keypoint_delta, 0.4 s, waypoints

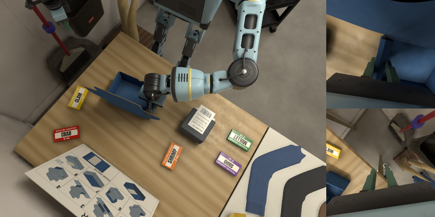R -383 783 601, 0 100 0, -42 0 91, 26. L -9 920 289, -2 100 -4, -92 0 40, 30. Base. Camera 1766, 4 96 28, 100 -4 0

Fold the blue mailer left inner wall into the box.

R500500500 L508512518483493451475492454 B500500500
